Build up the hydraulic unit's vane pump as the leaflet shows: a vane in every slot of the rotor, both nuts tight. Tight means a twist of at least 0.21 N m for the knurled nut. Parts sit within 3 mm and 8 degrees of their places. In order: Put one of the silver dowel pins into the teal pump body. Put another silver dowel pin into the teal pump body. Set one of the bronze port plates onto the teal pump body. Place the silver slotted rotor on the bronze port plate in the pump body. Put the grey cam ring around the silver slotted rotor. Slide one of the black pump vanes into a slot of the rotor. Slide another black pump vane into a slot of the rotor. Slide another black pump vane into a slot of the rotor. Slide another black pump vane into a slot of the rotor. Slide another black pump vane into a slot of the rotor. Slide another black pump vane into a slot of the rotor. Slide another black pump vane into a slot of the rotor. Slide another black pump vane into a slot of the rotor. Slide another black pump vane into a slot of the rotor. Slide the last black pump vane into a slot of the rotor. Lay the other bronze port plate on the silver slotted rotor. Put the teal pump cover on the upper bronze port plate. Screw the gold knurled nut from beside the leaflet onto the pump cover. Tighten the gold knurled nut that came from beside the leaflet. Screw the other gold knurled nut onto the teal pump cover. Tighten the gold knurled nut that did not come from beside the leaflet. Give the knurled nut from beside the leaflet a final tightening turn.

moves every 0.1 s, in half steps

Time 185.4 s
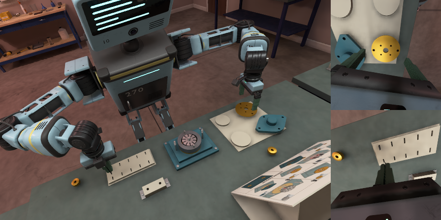C542 R420652338500600500594500535002e344600351 L574653412500600500483500599110e587599488

R568468528500522500500
R580474532500524500500
R585478532500526500500e581480465
R585478534500528500500e585476470
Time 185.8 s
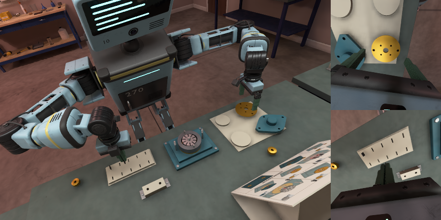C542 R437646344500600500598500517002e360596343 L574653412500600500483500599110e587599488

R585478534500528500500e587480476
R585478534500526500500e589480482
R584480535502526499500
R584482535499526498500
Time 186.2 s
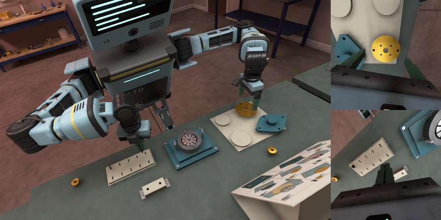C542 R455641352499600501600501497002e380592339 L574653412500600500483500599110e587599488

R583484533499526498500
R583492533499526498500
R580498532500526500500
R580500532500526500500e586488513
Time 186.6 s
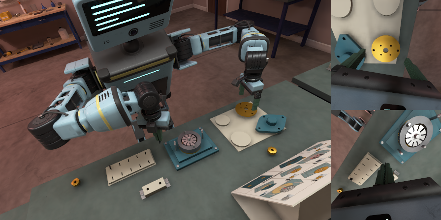C542 R473639359499600500597501477002e399590339 L574653412500600500483500599110e587599488

R580500532499524498500e579488517 Le500500500
R580498532499524498500e581492521
R580498532499524498500e578492526
R578506531500524500500
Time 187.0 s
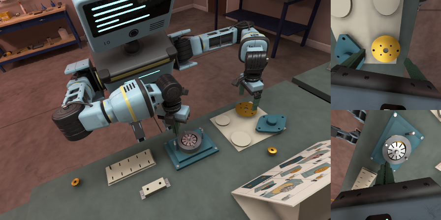C542 R491639366499600500591501459002e417588344 L574653412500600500483500599110e587600488

R570506527499522498500
R553516523499518498500
R533522513499510498500
R515530507500504500500
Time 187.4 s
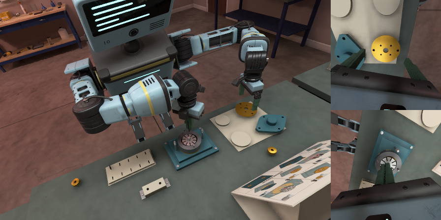C542 R502641371500600500586500448002e429589349 L574653412500600500483500599110e587600488

R505534502
R502530499
R500520500
R500512500
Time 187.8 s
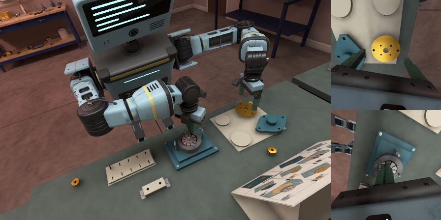C542 R503648371500600500585500448002e430592349 L574653412500600500483500599110e587600488

hold
hold
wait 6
R500502500
R498504501
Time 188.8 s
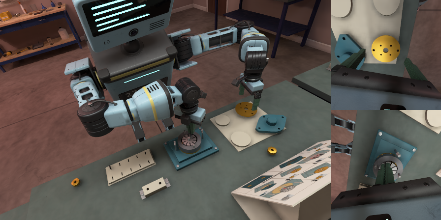C542 R503649371500600500585500448002e430592349 L574653412500600500483500599110e587600488

R498504501500502500500
R499504498
R499504498
R500504500
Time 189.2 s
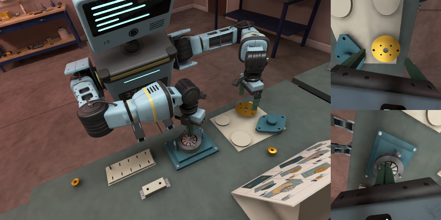C542 R503650371500600500585500447002e429593349 L574653412500600500483500599110e587600488

R502504499
hold
R502506499
hold
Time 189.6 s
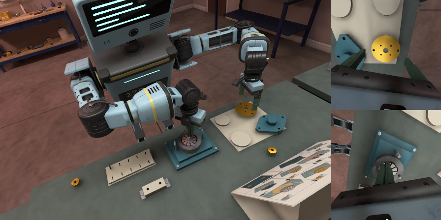C542 R504651371500600500585500447002e430593349 L574653412500600500483500599110e587600488

hold
R498502501
hold
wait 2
R500502500
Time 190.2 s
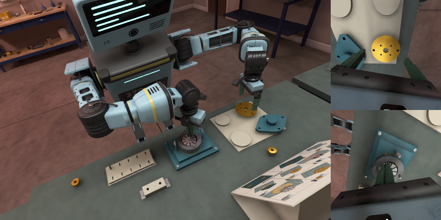C542 R503651371500600500585500447002e429594349 L574653412500600500483500599110e587600488

R500504500
R500508500
R501510502
R501508502
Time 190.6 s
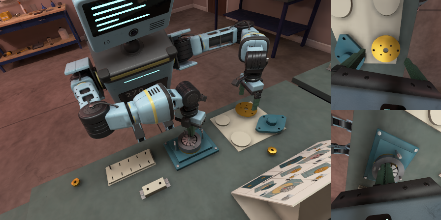C542 R503652371500600500585500447002e430594349 L574653412500600500483500599110e587600488

R500506500500500500515
R500504500500500500512
hold
hold
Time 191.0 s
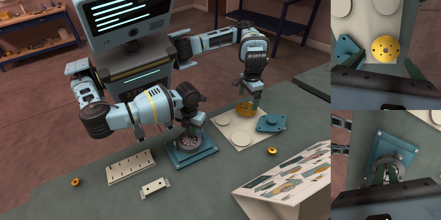C542 R503653371500600500585500447014e430595349 L574653412500600500483500599110e587600488

hold
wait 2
R500500500500500500504
hold
hold
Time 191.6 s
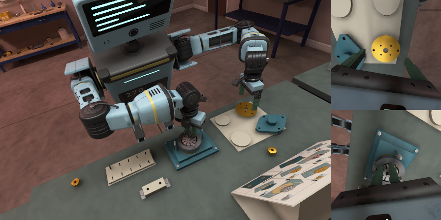C542 R503653371500600500585500447018e430595349 L574653412500600500483500599110e587600488

R500500500500500500497
hold
hold
hold
R500494500
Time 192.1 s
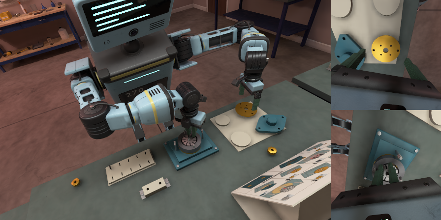C542 R503653371500600500585500447015e430595349 L574653412500600500483500599110e587600488

R500484500
R500468500
R496456500502498499500
R483456494500494500500
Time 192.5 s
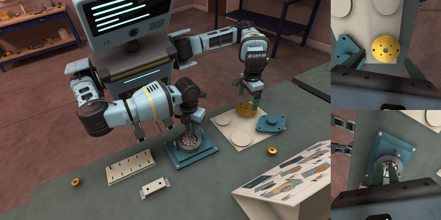C542 R503648371500600500585500447015e429592349 L574653412500600500483500599110e587600488

R466462489500490500500
R441478486500482500500
R422492480500474500500
R410500476500470500500
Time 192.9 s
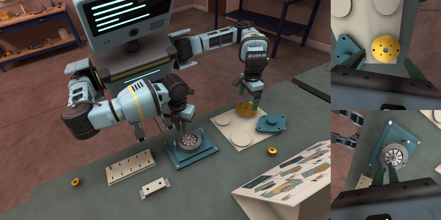C542 R491642368500600500591499459015e418589344 L574653412500600500483500599110e587600488

R406502477501470502500e411500473
R408500477501470502500e409500479
R408500477501470502500e406502484
R407502475501470502500
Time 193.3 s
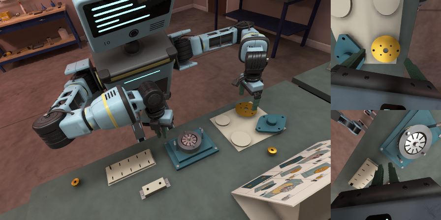C542 R471642363500600500598500481015e398590339 L574653412500600500483500599110e587600488

R409502474500470500500
R408512477501472502500
R409518479501474502500
R411520478500474500500e403514515
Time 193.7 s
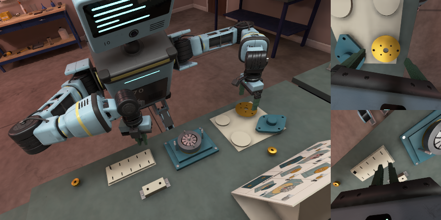C542 R451644358500600500600500502015e376594339 L574653412500600500483500599110e587600488

R411522478500476500500e401512522
R411524478501476502500
R411526478501476502500
R411524478500476500500
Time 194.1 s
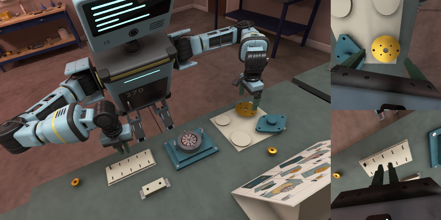C542 R434649354500600500598500519015e355597345 L574653412500600500483500599110e587600488

R413524479500476500500
R422526480499478503500
R436528483499484503500
R462534489500490500500
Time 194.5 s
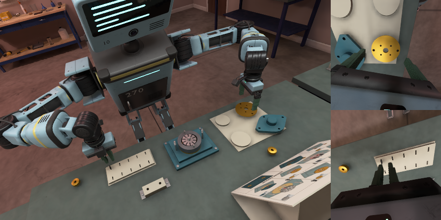C542 R415655349500600500593500536015e338601355 L574653412500600500483500599110e587600488

R483536494e486506514
R495536498
R500532500
R500524500
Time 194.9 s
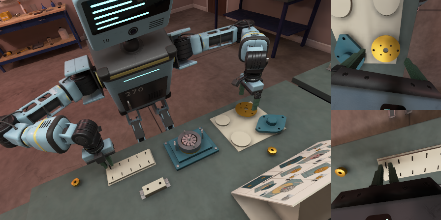C542 R413662348500600500593500537015e336603357 L574653412500600500483500599110e587599488

R500512500
R500506500
hold
hold
hold
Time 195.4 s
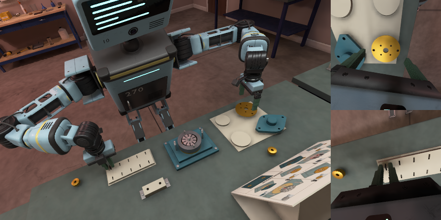C542 R413664348500600500593500537015e336604357 L574653412500600500483500599110e587599488

R500500500500498500494
hold
hold
hold
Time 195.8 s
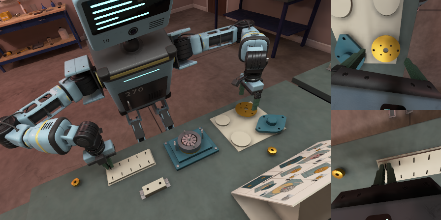C542 R413664348500600500592500538008e336604357 L574653412500600500483500599110e587599488

R500500500500502500492
hold
hold
hold
hold
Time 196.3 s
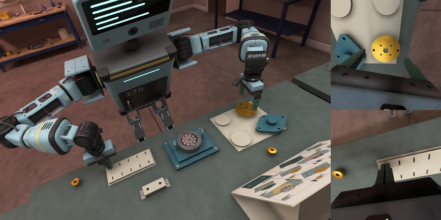C542 R413664348500600500593500537002e336604357 L574653412500600500483500599110e587599488

hold
R500496500
R500492500
R500482500
R503470501
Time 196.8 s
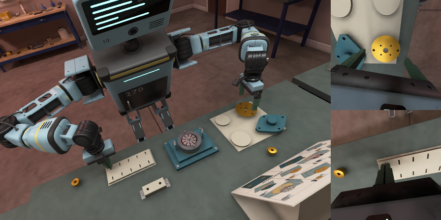C542 R413662348500600500593500537002e336603357 L574653412500600500483500599110e587599488

R504456500
R509446501501504502500
R524450506501512502500
R540460509500520500500
